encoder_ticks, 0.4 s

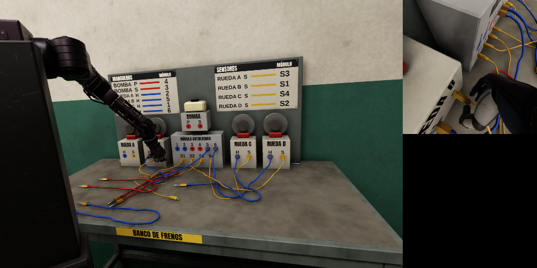R joints 79 9 139 84 -57 -30 20, 417 -454 54, 60 15 -79, -53 -66 -53, 11, tips 15 23 90, 14 56 91, 5 37 61, -8 34 51, -18 33 48. Torso joints 886. Base. Camera -688 -199 423, 88 -41 -22, -44 -90 -7
2950,2154,3632,2999,1403,1706,2271,11,15,23,90,14,56,91,5,37,61,-8,34,51,-18,33,48,886,0,0,2048

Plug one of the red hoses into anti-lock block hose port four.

2961,2079,3568,3157,1539,1613,2126,11,14,23,90,14,57,91,5,37,62,-8,34,55,-18,34,48,886,0,0,2048
